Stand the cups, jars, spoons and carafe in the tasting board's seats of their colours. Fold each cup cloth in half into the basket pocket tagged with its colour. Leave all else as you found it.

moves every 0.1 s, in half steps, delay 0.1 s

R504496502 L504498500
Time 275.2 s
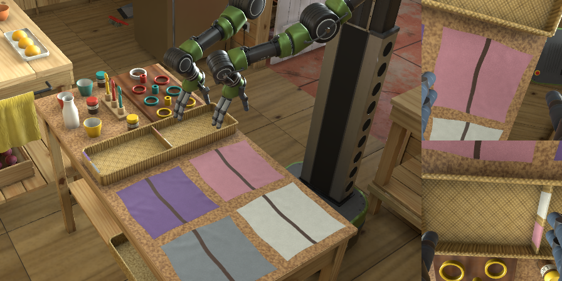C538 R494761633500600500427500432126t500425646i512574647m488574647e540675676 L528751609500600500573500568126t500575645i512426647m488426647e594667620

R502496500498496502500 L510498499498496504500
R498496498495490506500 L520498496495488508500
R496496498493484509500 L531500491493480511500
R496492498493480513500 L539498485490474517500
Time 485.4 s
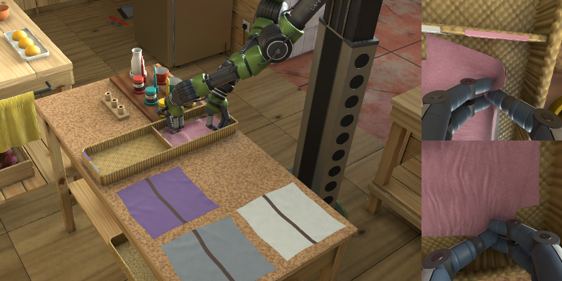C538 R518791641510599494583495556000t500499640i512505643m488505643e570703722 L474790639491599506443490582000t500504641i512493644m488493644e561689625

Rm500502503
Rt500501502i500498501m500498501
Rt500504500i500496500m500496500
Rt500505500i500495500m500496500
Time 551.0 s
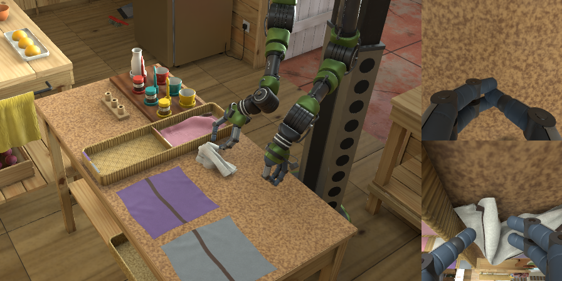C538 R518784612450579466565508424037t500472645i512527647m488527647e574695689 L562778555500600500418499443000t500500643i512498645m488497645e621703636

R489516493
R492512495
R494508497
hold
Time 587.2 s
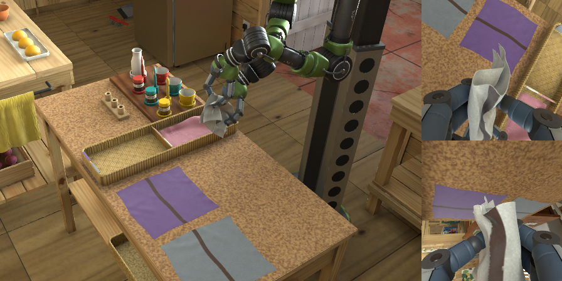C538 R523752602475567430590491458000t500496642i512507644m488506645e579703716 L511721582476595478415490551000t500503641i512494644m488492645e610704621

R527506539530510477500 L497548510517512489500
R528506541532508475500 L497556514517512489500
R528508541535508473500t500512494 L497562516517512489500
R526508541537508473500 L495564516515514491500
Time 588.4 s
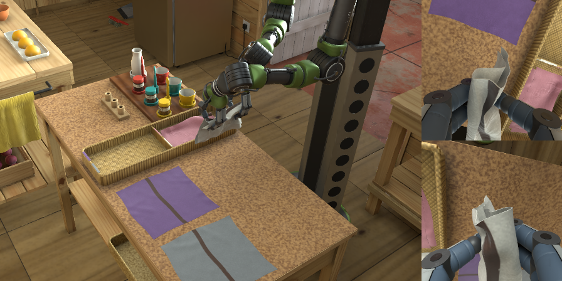C538 R534756619500597474576483437000t500496642i512507644m488506645e575700704 L508748590489599502425490565000t500503641i512494644m488492645e604704618

R504502520518508484500 L492542525502510496500
R503502516515508487500 L492534521502508496500
hold
R501500506505502494500 L499510510
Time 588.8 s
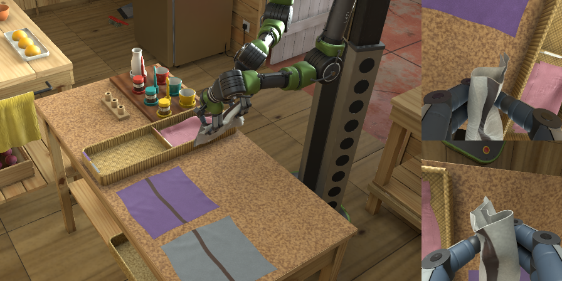C538 R534757622509598484571482431000t500496642i512507644m488506645e573699700 L507756594492600505429491570000t500503641i512494644m488492645e602703617

L501502506500502500500
R502498504500500498500
hold
hold
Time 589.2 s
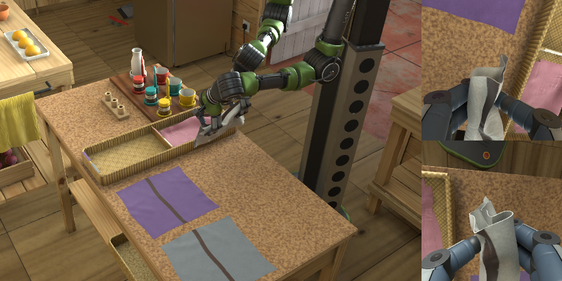C538 R535757623511598486569482430000t500496642i512507644m488506645e572698699 L506757595492600505430491571000t500503641i512494644m488492645e601703617

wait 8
R500508504500502500500 L497508506500502500500
R497520508500504500500 L493518509500504500500
R495530512500506500500 L489528515500506500500
R495536516500508500500 L484534519500508500500
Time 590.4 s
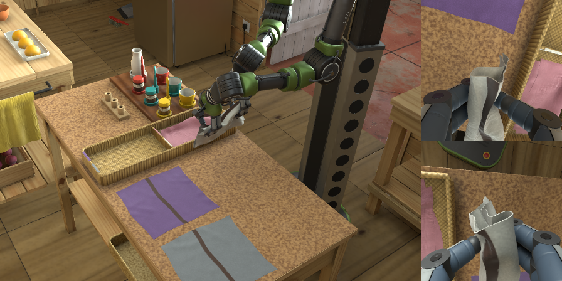C538 R534758623511598486569482430000t500496642i512507644m488506645e572698699 L506758595493600505430491571000t500503641i512494644m488492645e601703617

R492540519500508500500 L482540522500508500500
R492540519500508502500 L480542524500508500500
R490540521500508502500 L480542526500508502500
R488538523500508502500 L479540530500508502500
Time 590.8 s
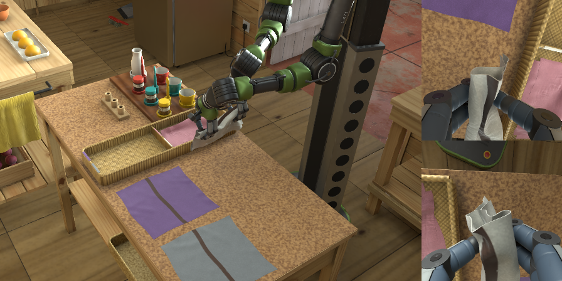C538 R533765625511598486566482427000t500496642i512507644m488506645e572699700 L503765598493600506434491574000t500503641i512494644m488492645e598703616

R486536527500508500500 L477536534500508502500
R483534529500508500500 L477532538500508500500
R479532534500508500500 L474530542500508500500
R477530538500508500500 L470528545
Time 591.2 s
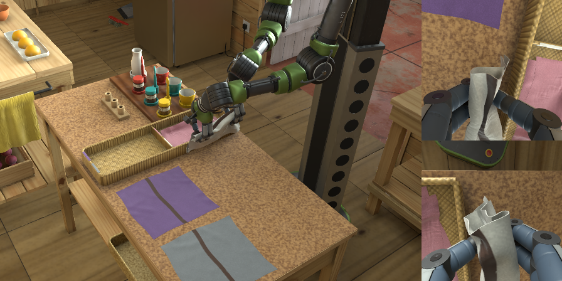C538 R531771629510598485563483424000t500496642i512507644m488506645e571699701 L500771603493600506437491577000t500503641i512494644m488492645e595702616

R474526542 L468526547500506500500
R474524544500506500500 L466524547500506500500
R474524542 L468522545498506500500
R475522538500506500500 L470520543498506500500
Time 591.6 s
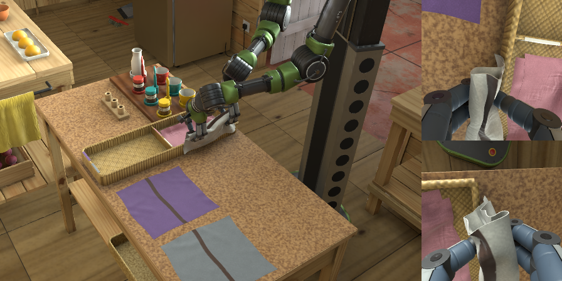C538 R527776635509598485560483422000t500496642i512507644m488506645e571700705 L495776610494600506440491579000t500503641i512494644m488492645e590701616

R475522538500506500500 L472520544496506498500
R475520536 L472518544496506496500
R477520536500504502500 L472518544496504496500
R477516536 L472516542496502496500
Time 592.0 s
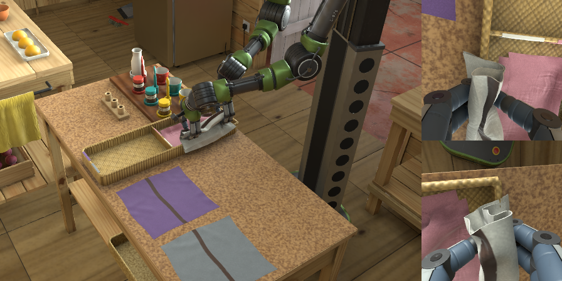C538 R522779641509598485557482420000t500496642i512507644m488506645e571701707 L490779617495600505442493581000t500503641i512494644m488492645e584699617

R477514536500502500500 L476516540494502495500
R477512536 L478514538494500495500
R477512536 L479512536492500495500
R477514534498500498500 L477512534492500495500
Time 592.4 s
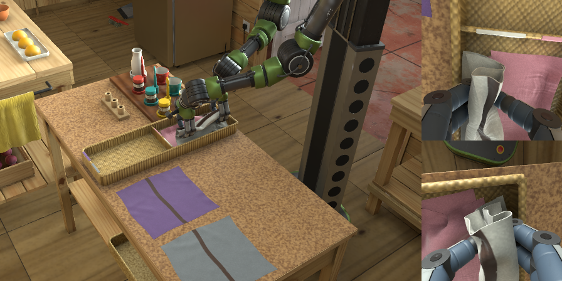C538 R518782646509598485556482419000t500496642i512507644m488506645e570701710 L485782623498600502443497582000t500503641i512494644m488492645e577697618

R479512534 L479510534492500495500
R481512532498500498500 L479510532494500495500
R481508532 L479508532494500495500
R481508530498500498500 L479506530494500495500
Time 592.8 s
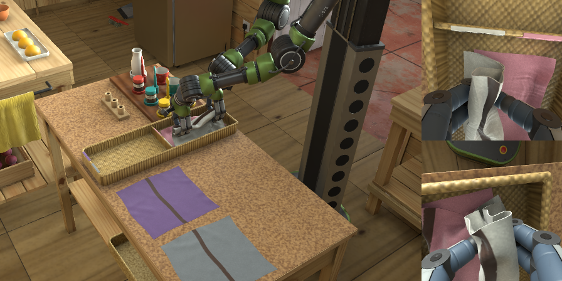C538 R515784652510598484556481419000t500496642i512507644m488506645e570702712 L482784628501600498443502582000t500503641i512494644m488492645e571695620

R479506530 L479504530494500495500
R481506528 L481504528494500495500
R484504527 L484502525494500497500
R486502521498500500500 L486500521
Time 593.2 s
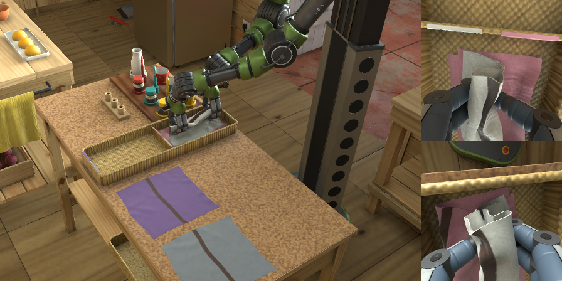C538 R512786656511598483556480420000t500496642i512507644m488506645e570702714 L478786633504600495443506582000t500503641i512494644m488492645e564691622

R491500515 L493500515
R497500508
hold
L502498500500500500500
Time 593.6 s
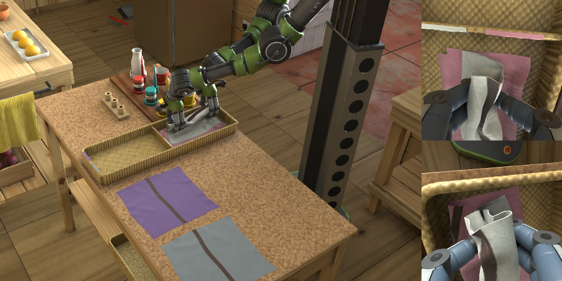C538 R510786659512598482556479420000t500496642i512507644m488506645e570702715 L476786636505600493443508582000t500503641i512494644m488492645e561689624

hold
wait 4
R502498498 L502498498
hold
hold
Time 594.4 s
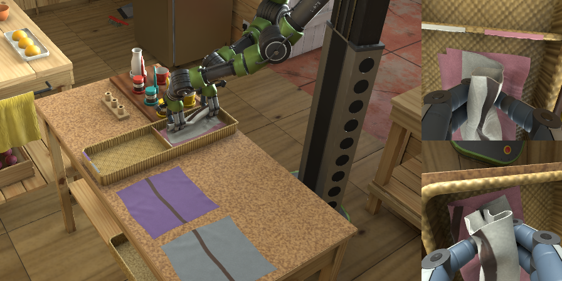C538 R510786659512598482556479420000t500496642i512507644m488506645e570702715 L476786636505600493443508582000t500503641i512494644m488492645e561689624

hold
R502500498 L504502498
R505502494 L506504497
R507502493 L509508493
R509502491 L509508491
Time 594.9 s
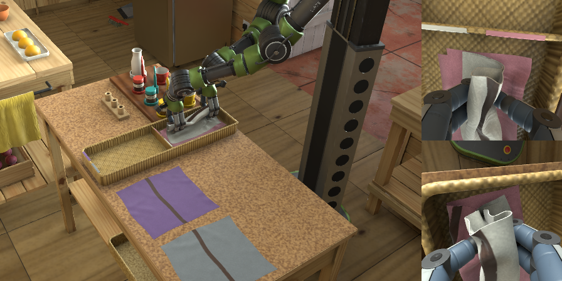C538 R510786659512598482556479420000t500496642i512507644m488506645e570702714 L477786635505600493443508582000t500503641i512494644m488492645e561689623

R509502489 L511508489
R511502487 L511508489
R511500487 L511506489
R509498489 L509504491
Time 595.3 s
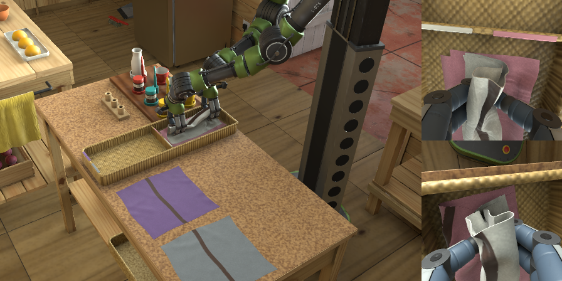C538 R511787657512598482556479420000t500496642i512507644m488506645e570702714 L478788634505600493443508582000t500503641i512494644m488492645e561689623

hold
L504500496
hold
hold
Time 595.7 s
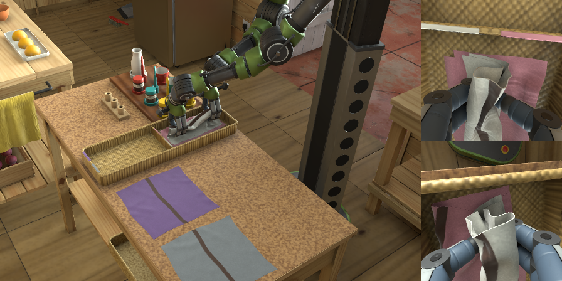C538 R512787655511598482556479420000t500496642i512507644m488506645e569702713 L479789632505600493443508582000t500503641i512494644m488492645e562689622

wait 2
Rt500510495i500490496m500491496 Lt500491496i500509496m500510496
Rt500501500i500497500m500498499 Lt500500501i500502499m500503499
Rt500492503i500505502m500506501 Lt500509504i500495502m500496502
Rt500490504i500507502m500508502 Lt500512504i500493502m500494502
Rt500489504i500508502m500508502 Lt500513504i500492502m500493502
Rt500494502i500505501m500505501 Lt500506502i500495501m500496501
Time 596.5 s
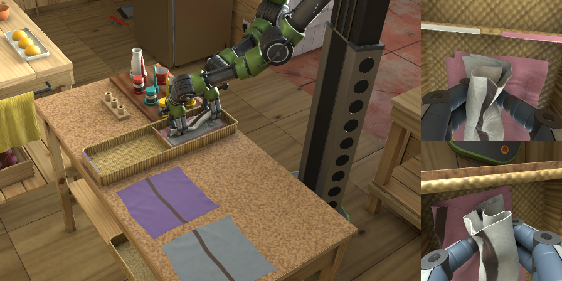C538 R512787655512598482556479420003t500490644i512510646m488510646e569702713 L479789632505600493443508582003t500510644i512490646m488490646e562690622

Rt500498500i500502500m500502500 Li500498500
hold
Rt500497500i500503500m500503500 Lt500503500i500497500m500496500
R502498502t500499500i500501500m500501500 L502496502t500500499i500499500m500499499
R502496502t500495500i500505500m500505500 L502494502t500505499i500495500m500495499
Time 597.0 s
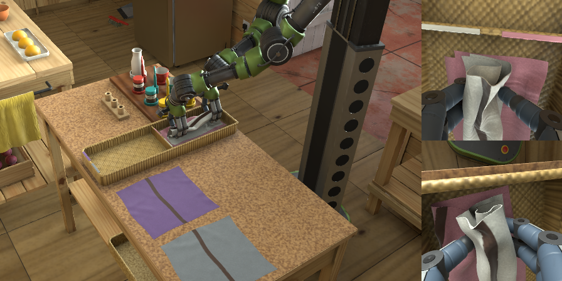C538 R512787655512598482556479420015t500483646i512516646m488515647e569702713 L479789632505600493443508582015t500517646i512485646m488485647e562689622

R502494504t500498500i500501500m500501500 L502492504t500501500i500499500m500499500
R499494506t500494500i500506500m500506500 L500492504t500506500i500494500m500493500
R499492506t500498500i500501500m500501500 L499492506t500502500i500498500m500498500
R497492508t500495500i500506500m500506500 L497490508t500506500i500494500m500494500
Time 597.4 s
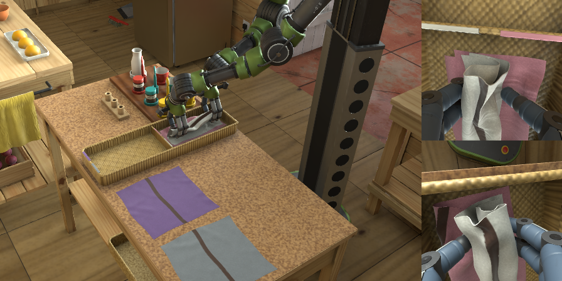C538 R512786656512598482556479420023t500479646i512519647m488519647e570702713 L479788633505600493443508582023t500521646i512481646m488481646e562690622

R497492506 L497490508t500504500
R497492506
L500494504
hold
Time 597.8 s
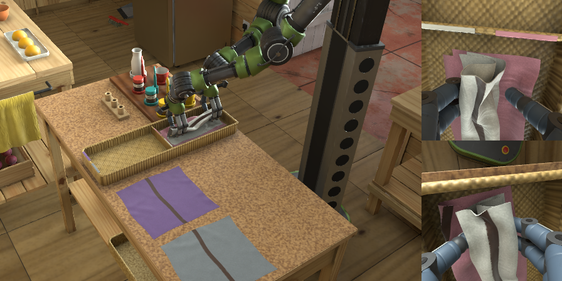C538 R511785657512598482556479420031t500475646i512524647m488524647e570702714 L478787634505600493443508582032t500525646i512476647m488476646e562690623

hold
hold
R498498504504500502500i500499500m500499500 L499496506502500502500t500499500i500501500m500501500
R495498510506500505500t500501500 L495496510506500505500
R491496513509500507500 L493494515509500507500t500495499i500503499m500503499
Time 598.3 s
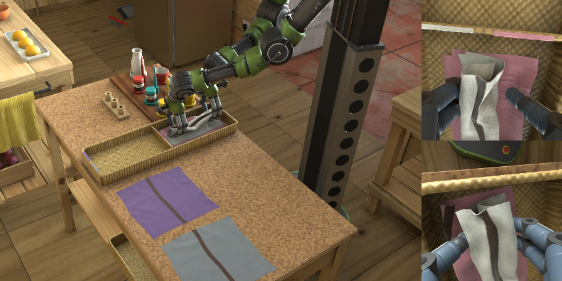C538 R511785657511598483556480420031t500475646i512524647m488524647e570702714 L478787634504600494443507582031t500525646i512476647m488476646e562690623

R490496517511500507500 L491494515511500507500t500498500i500501500m500502500
R490494519513500509500t500505498i500497499m500496499 L490492517513500509500t500496499i500503500m500503500
R490494521513500509500t500509497i500494498m500494498 L490492517513500509500t500501501i500500501m500500501
R490492519513500509500m500494498 L490490519513500509500t500501500
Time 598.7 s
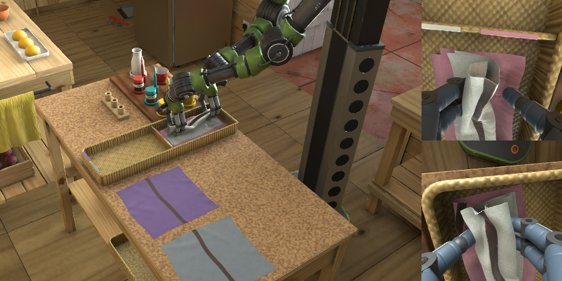C538 R509784660507599489557487419026t500478645i512522646m488522646e570702714 L476786637500600500443500582026t500521645i512479646m488479646e562690623

R490490517513500511500i500496499 L490488517513500509500t500502500i500499500
R491486515515500511500t500499500i500500501m500500501 L490484517511500509500m500499500
R491484513515500511500t500494502i500503502m500503502 L491480515511500509500t500501500i500499500
R491484513515500509500t500492503i500505502m500505502 L491480515511500509500
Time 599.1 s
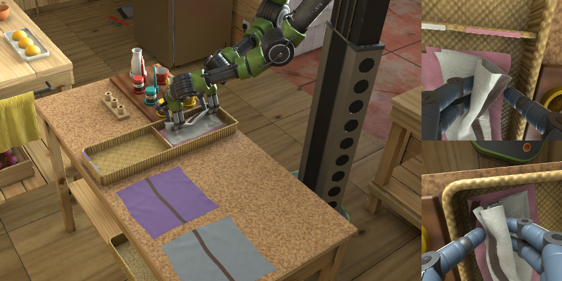C538 R507783663502600497557496418017t500484643i512518645m488518645e570702713 L474784640495600507443492582028t500523645i512478647m488478647e563690622

R491486515513500509500t500492502i500505501m500505501 L493480513511500509500t500502500i500498500m500498500
R488488519511500509500m500504500 L490484517511500509500
R488490521509500507500t500497500i500503500m500504500 L488486519511500507500t500502500i500498500m500498500
R488492521509500507500 L488488519509500507500
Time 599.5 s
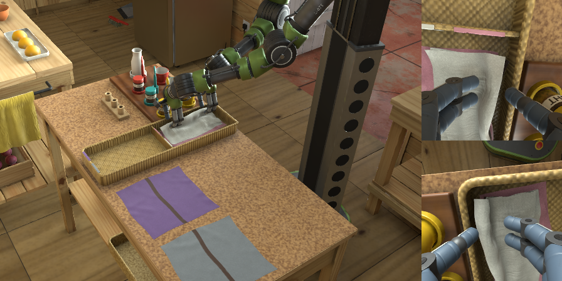C538 R505781665497600504557505418031t500475646i512523647m488523647e570702713 L472781642491599513444484581031t500525645i512476647m488476647e565691622

R490494519508500505500t500499500 L490490517508500505500
L493492513
hold
hold
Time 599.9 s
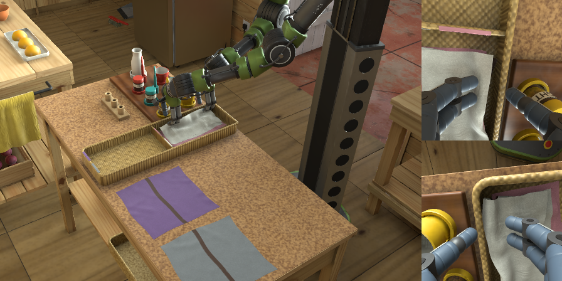C538 R503780668494600508557510418034t500474646i512525647m488525647e570702713 L470780645488598517444479580033t500526645i512475647m488475647e564691622

hold
hold
R502490500498500500500t500499500i500502500m500501500 L504488498t500502500i500498500m500498500
R504478500496500498500t500497500i500503500m500503500 L504478498498500500500t500504500i500497500m500497500
R504468498494500495500i500503500 L504466496496500498500t500503500i500497500
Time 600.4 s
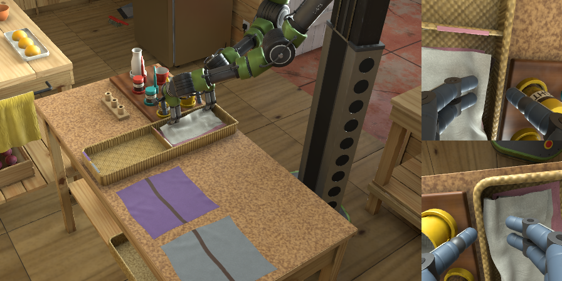C538 R503779668494600508557509418035t500474646i512525647m488526647e570702713 L470779645488598517444479580035t500526645i512475647m488474647e564691622

R504460496492500495500t500496500i500503500m500503500 L505458494494500497500t500504500i500496500m500496500
R509456491491498493500t500496500i500504500m500504500 L507454487492498495500t500504500i500496500m500496500
R512454483491496493500i500504500 L514454473492496495500i500496500m500496500
R519454472489492493500t500494500i500507500m500506500 L518450457493492493500t500506501i500494500m500494500
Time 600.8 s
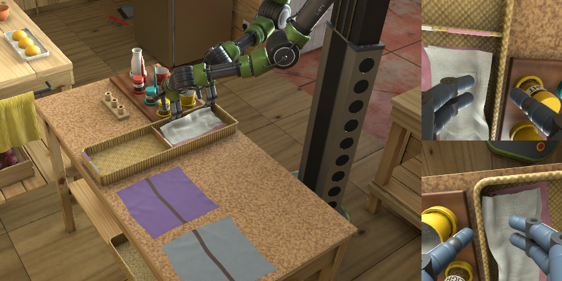C538 R504773667497600503557504418043t500469646i512529647m488530647e571702715 L471773644490598514444483581044t500531645i512470647m488470647e568693622

R523454464489488491500t500497500i500504500m500503500 L523450444493488493500t500504501i500496500m500496500
R524456460491488491500t500493500i500507500m500507500 L523454440493488493500t500506500i500493500m500494500
R519462464493490493500t500495500 L523462446494488495500i500495500
R512474475494492495500 L516476461
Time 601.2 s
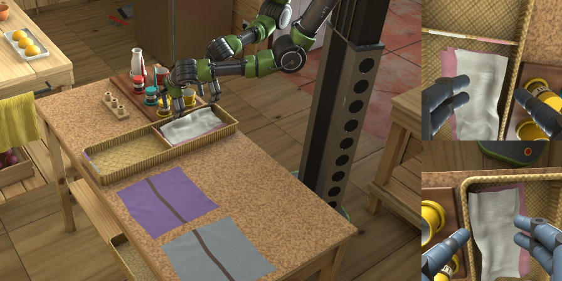C538 R507766661502600498562497422055t500463646i512536647m488535647e572703715 L474766635493599510438488578055t500537646i512464647m488465647e573696621

L510486481
hold
hold
hold
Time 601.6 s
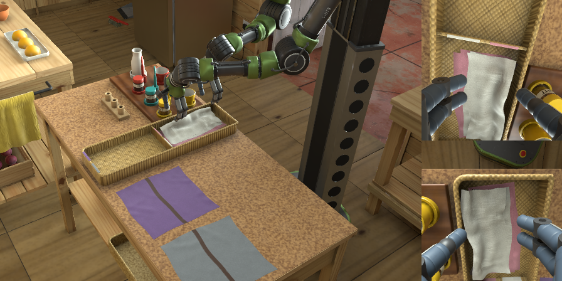C538 R508764659503600496564495423060t500461646i512538647m488538647e572702715 L475764631493599509436489576059t500539646i512462647m488463647e575697620

R503496488498494500500 L508496481498494500500
R504492474498486500500 L516492459498488500500
R506486458498478498500 L524486436498480500500
R507482448498474498500 L531482420500476500500
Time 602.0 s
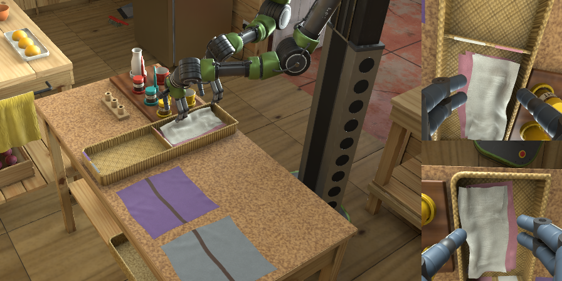C538 R508763657504600495567494426060t500461646i512538647m488538647e572702714 L476763628493599508434490574059t500539646i512462647m488463647e577697619

R503480442496470496500 L536480409500472500500
R502480436496466496500 L541478403498470498500
R500480434496464496500 L543480401498468498500
R498480432496462498500 L541480401498468498500
